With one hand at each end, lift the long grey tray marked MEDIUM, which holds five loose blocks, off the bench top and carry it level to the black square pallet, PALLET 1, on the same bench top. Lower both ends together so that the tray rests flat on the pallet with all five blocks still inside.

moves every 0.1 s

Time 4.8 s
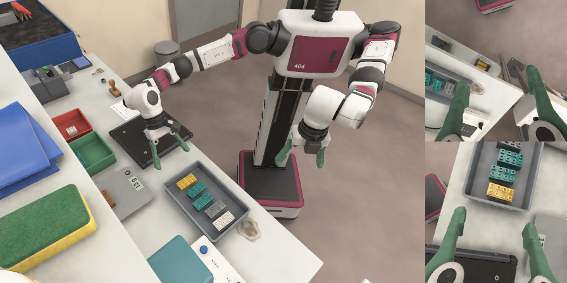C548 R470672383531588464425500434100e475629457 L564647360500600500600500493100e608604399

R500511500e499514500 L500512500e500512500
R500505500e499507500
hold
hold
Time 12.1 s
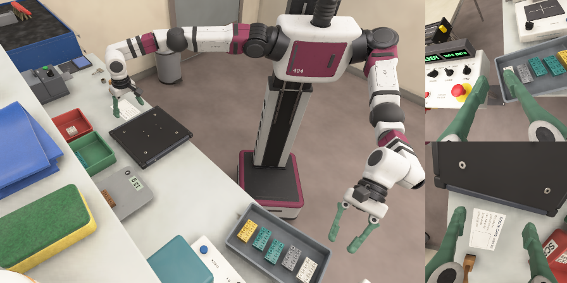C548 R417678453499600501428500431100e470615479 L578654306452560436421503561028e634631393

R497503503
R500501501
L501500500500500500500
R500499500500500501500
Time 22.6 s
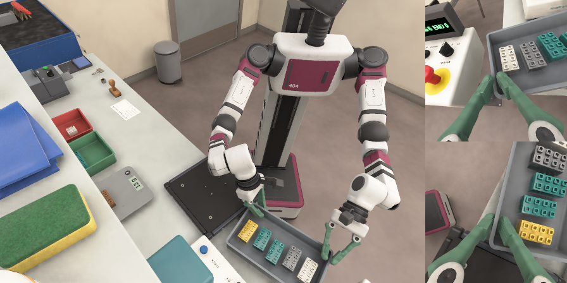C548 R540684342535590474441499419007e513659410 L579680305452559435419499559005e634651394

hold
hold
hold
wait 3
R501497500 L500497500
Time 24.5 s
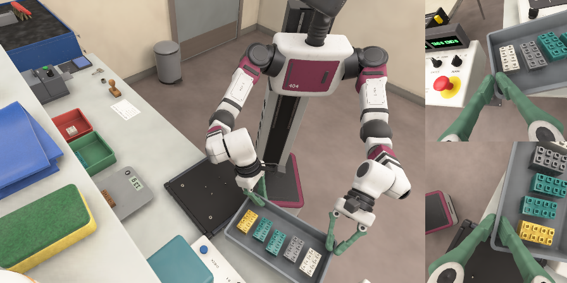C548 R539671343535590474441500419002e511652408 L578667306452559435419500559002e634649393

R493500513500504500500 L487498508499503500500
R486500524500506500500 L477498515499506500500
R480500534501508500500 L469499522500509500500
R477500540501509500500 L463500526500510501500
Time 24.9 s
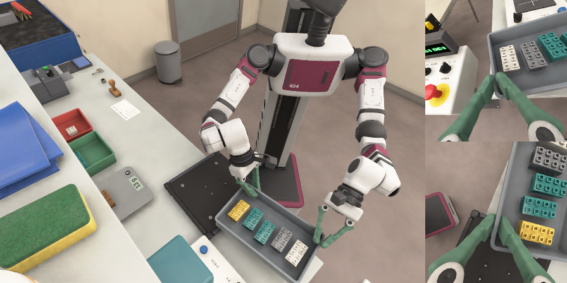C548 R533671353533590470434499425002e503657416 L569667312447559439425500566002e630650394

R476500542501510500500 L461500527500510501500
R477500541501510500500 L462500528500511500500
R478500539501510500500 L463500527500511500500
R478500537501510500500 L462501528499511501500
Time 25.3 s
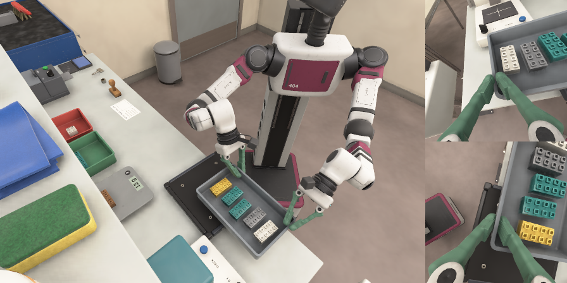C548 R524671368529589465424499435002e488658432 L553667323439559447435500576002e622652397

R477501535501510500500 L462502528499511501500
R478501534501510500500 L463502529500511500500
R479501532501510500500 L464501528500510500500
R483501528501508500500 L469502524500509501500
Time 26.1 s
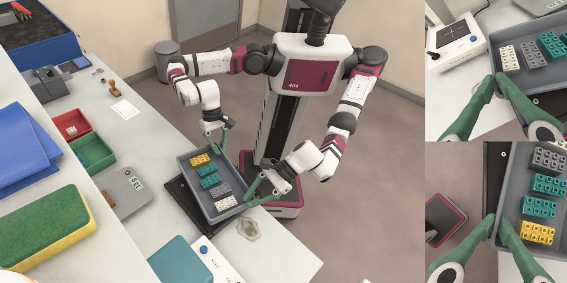C548 R510674393519590460410500455002e470634466 L527671342428559464455500589002e610649402

R499509501 L498507502500501500500
R500508500 L499505502
R500506500 L500503502
L500502502
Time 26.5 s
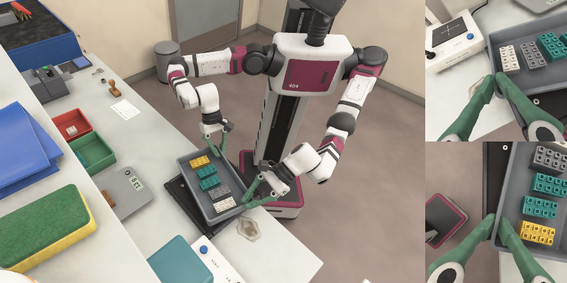C548 R509677393520590460410500456002e471636467 L527673342427559464456500590002e610650403

hold
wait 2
R500501499500500500518 L500501501501500500518
hold
hold
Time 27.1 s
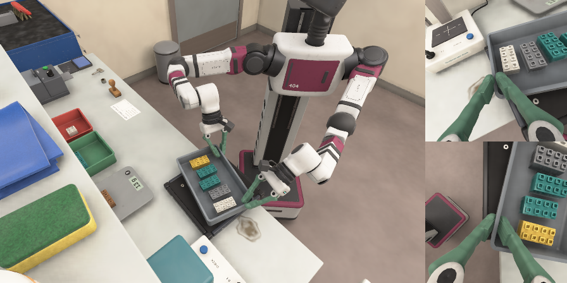C548 R509677393520590461410500456002e471636466 L527673342427558464456500590002e610650403

hold
hold
hold
hold
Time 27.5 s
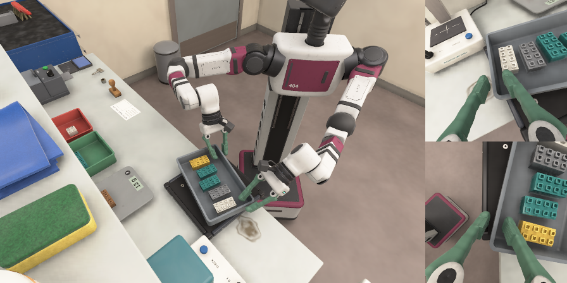C548 R509678393520590461410500456024e471637466 L526674343427559465456499590024e610650403

hold
hold
R500500500
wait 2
R500499500 L500499500
R500495500e500494500 L500495500e500494500
R500487500e500487500 L500487500e500487500
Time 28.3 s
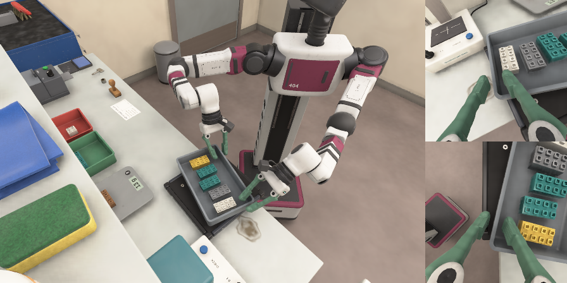C548 R509677393520590461410500456024e471636466 L527673343427559465456499590024e610649403

R500480501e500480500 L500480501e500482500
R501475501e500476500 L501475501e500479500
R501475500e500476500 L501475500e500478500
R500479500e500479500 L500479500e500479500
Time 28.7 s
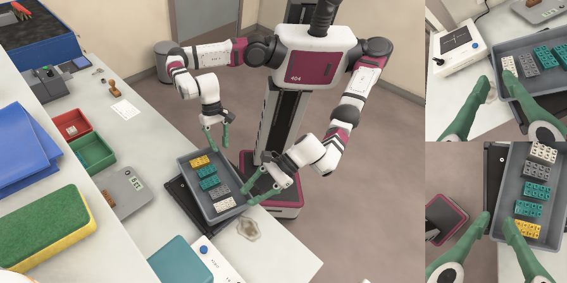C548 R509667393520590460410500456024e471626466 L527662343427559464456500590024e610640403

R500481500e500481500 L500481500e500480500
R500483500e500482500 L500482500e500481501
R500488500e501487501 L500488500e500484501
Le500492501
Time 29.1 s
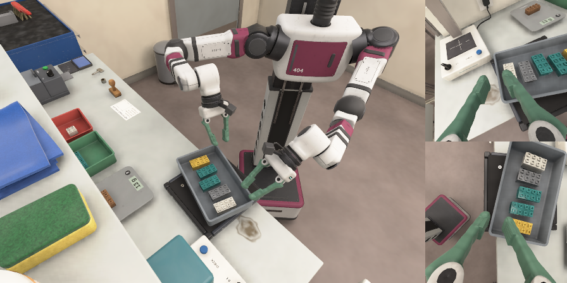C548 R509660393520590461410500456024e471619466 L527655343427559464456500590024e610632403

hold
hold
hold
hold
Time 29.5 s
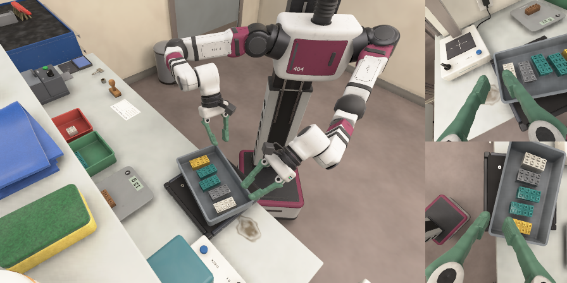C548 R509659393520590461410500456024e471619466 L526655343427559465456499590024e610631403

R501500494500500500515 L507497497500499500500
R501502486501500501530 L515495492500497500500
R502505474502499502500 L526495486500494500500
R505507465503498503540 L535493483500493500500
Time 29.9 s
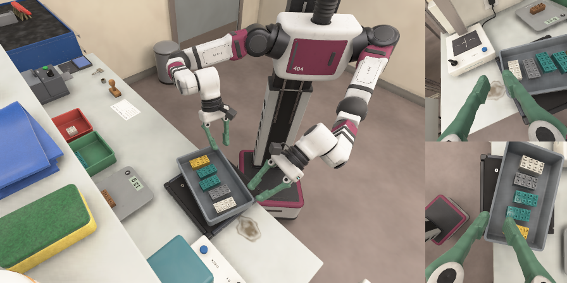C548 R509660387519590462411500455029e474630458 L533653340429558461451500587024e613635402

R508507462504497503540 L541493482500492500500
R510506462505497504540 L543493482500492500500
R512505462506496505539 L542493485500492500500
R513505462506496505540 L541493487500492500500
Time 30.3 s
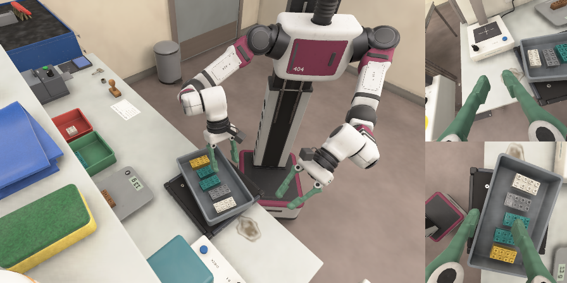C548 R514664370517594470413500450063e488642435 L551650332434558452441500581024e623641401

R515506461506496505537 L542495487500492499500
R516506460506496505500 L543496487501492499500
R517507461506495506500 L542497488501492500500
R518507464507495506500 L539497489500492500500
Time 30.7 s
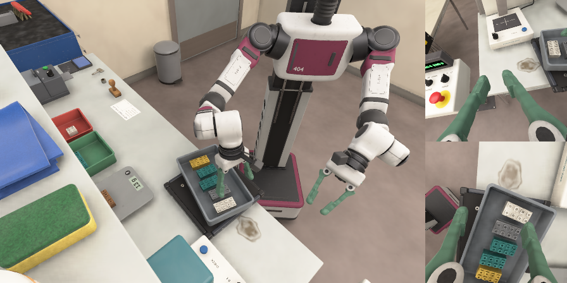C548 R520666354513597480417500445095e505640415 L567648327440559446433500574024e633644400

R519504466507495506500 L535498490500492500500
R519502469507494506500 L530498492500494500500
R514501478506495506500 L517499496500497500500
R509501487503497504500 L505499499
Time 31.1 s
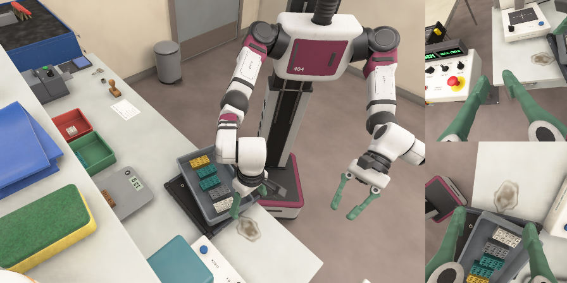C548 R529668340505600495423501437100e521626401 L582648323446558440426499567024e641646399

R503500494500499502500
hold
hold
R500500500500500500500
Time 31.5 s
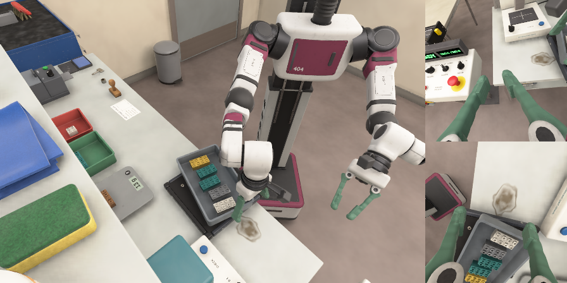C548 R530668338504600496423500436100e523623400 L582647323446559440426500567024e641646399

hold
L501500500
R500500500
R499500500
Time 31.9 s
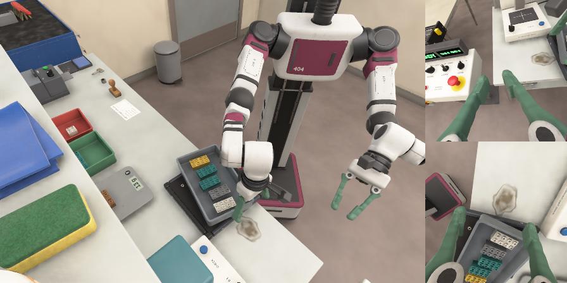C548 R530668338504600496423500436100e523623400 L582647323446559440425500567024e641646399

R499504500
R500511501
R501520502501500501500
R501527502
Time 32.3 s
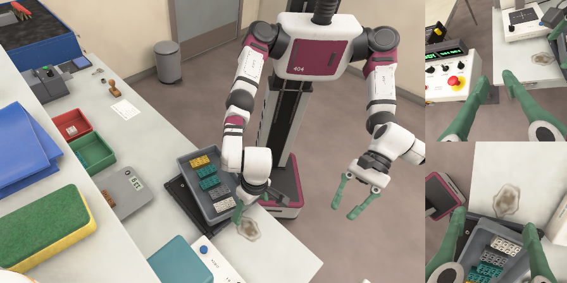C548 R530675339503600497423500436100e523625400 L582647323446559440425500567024e641646399

R500528502501500501500
R499527501501500501500
R499521501501500501500
R498512502502500502500
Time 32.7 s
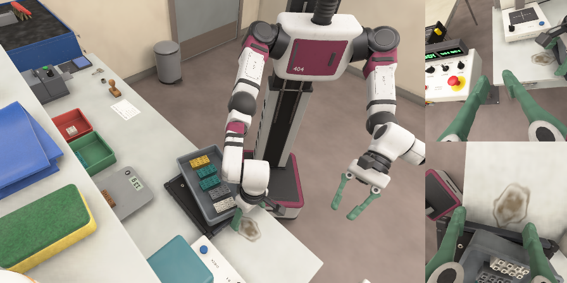C548 R530686339501600499423500436100e525627400 L582648323446559440425500567024e641646399

R497506502
R497502503
R495500504
R494500505501500501500
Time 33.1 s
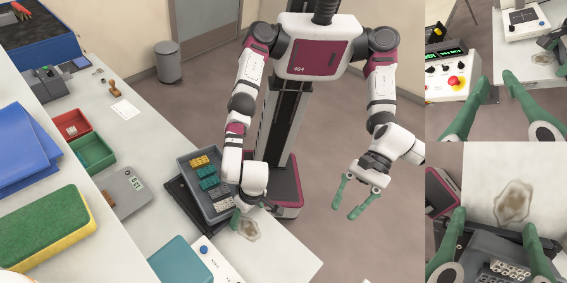C548 R528686340500600500423500436100e525628401 L582648323446559440425500567024e641646399

R492501508
R490501511501500501500
R487500515501500501500 L499499501
R483500519
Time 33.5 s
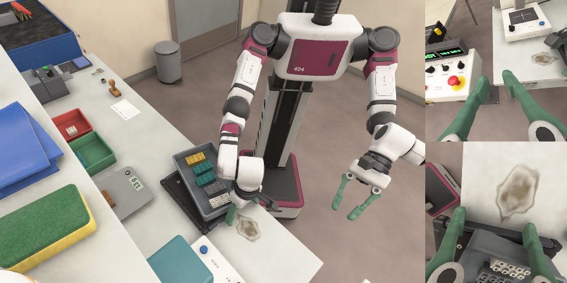C548 R525686345499600500424499436100e521634404 L582648323446559440425499567024e641646399

R478501524501499500500
R475501527
R473501528
R472500528502500501500
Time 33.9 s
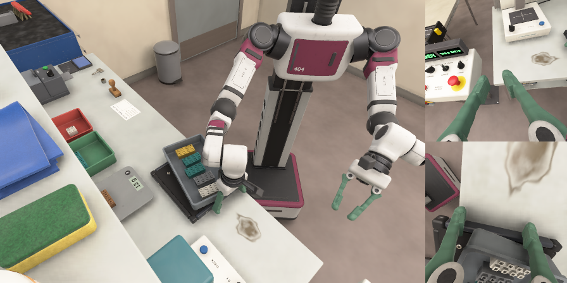C548 R515687355499600500424499435100e512643413 L582648323446559440426499567024e641646399

R473500528
R474500528501500500500
R475500528
R475500528502500500500
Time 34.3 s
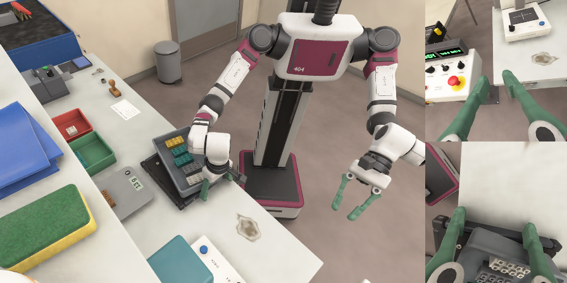C548 R505686366499600501425499434100e502647423 L582648323446559440426499567024e641646399

R474501528
R473501529501500500500
R473501529501500500500
R474501529
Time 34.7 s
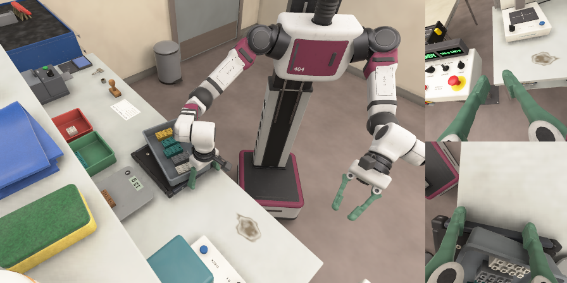C548 R494687377498600501426499433100e492647433 L583648323446559440426499567024e641646399

R473501528501500500500
R473500528
R473499528501500500500
R474498527
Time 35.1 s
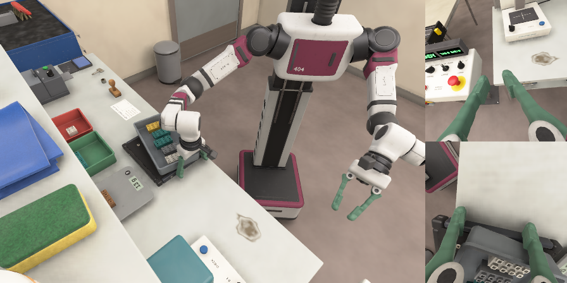C548 R484687388499600501426500432100e483644445 L582648323446559440426499567024e641646399

R474498528500499501500
R474500529
R476501527
R477501525
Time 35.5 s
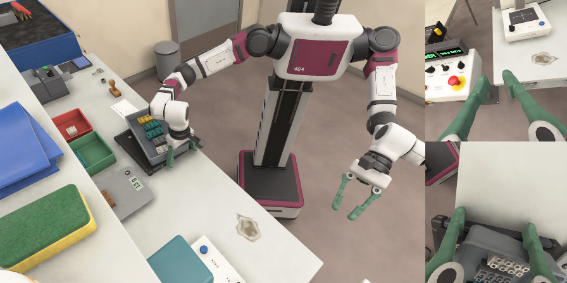C548 R475686398499600501428499431100e477638457 L583648323446559440426499567024e641646399

R480500520501500500500
R484501516
R489501512
R493502509
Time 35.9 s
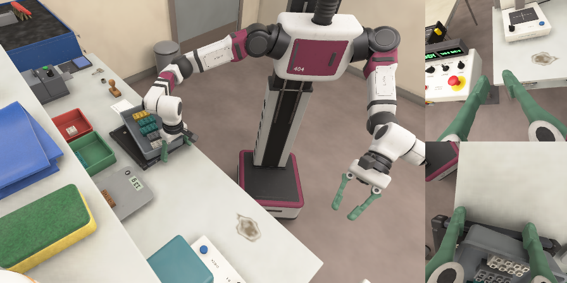C548 R469687405499600501428500431100e474633463 L582647323446559440426500567024e641646399

R495501506
hold
R498501502 L499500500
hold
hold
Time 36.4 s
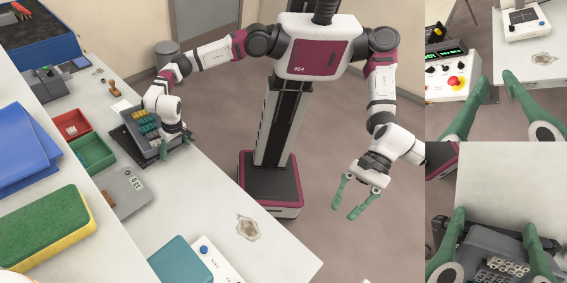C548 R468687406498600501428500431100e474632464 L582648323446559440425500567024e641646399

R503500498
R508499493
R515493484498500498500
R523487478497500497500
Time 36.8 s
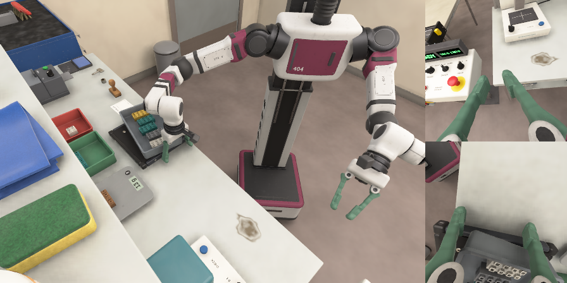C548 R472685402500600500428500431100e475634461 L582647323446559440426500567024e640646399

R527483476496500497500
R529482477495500496500
R528480480494500495500
R527479482494500494500
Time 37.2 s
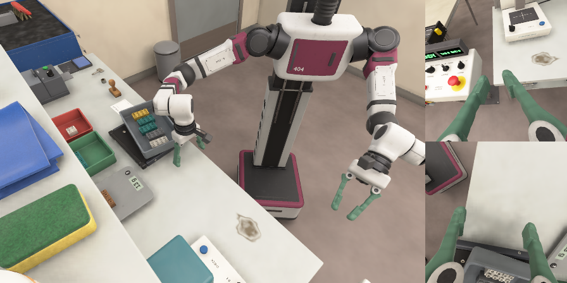C548 R484678392505600493428499431100e477636454 L582648323446559440425500567024e641646399

R527479483494500494500
R527480485494500494500
R521485489495500495500
R513491493497500497500
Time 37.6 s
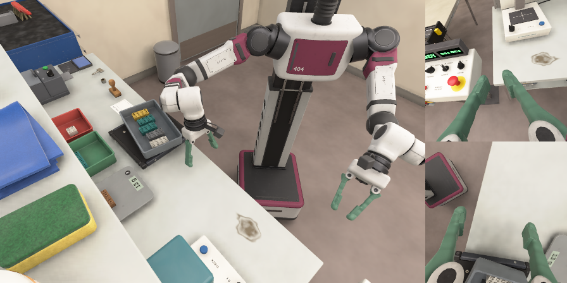C548 R495669386513598485428499431100e478635449 L582648323446559440425500567024e641646399

R506496497
R502499500
hold
hold
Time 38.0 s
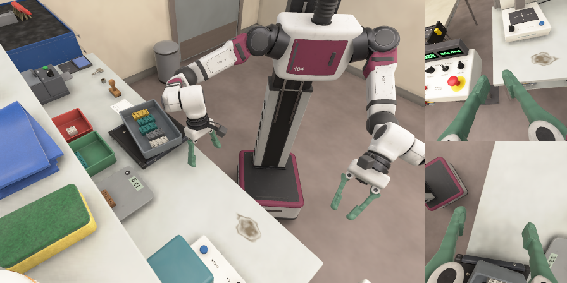C548 R497668385514598484428499431100e478636448 L582647323446559440425500567024e640646399

hold
hold
hold
hold
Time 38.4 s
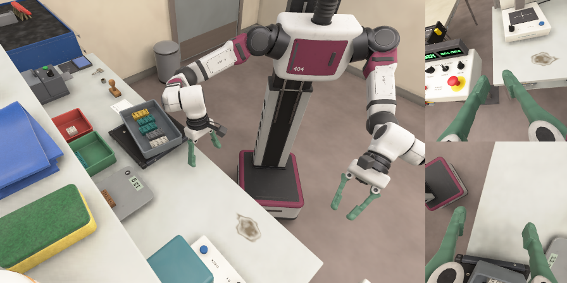C548 R497668385514598484428499431100e478636448 L582647323446559440425500567024e640646399

hold
hold
hold
hold
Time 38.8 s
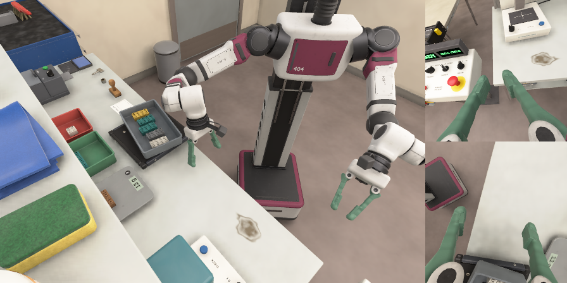C548 R497668385514598484428499431100e478636448 L582647323446559440426500567024e640646399

done
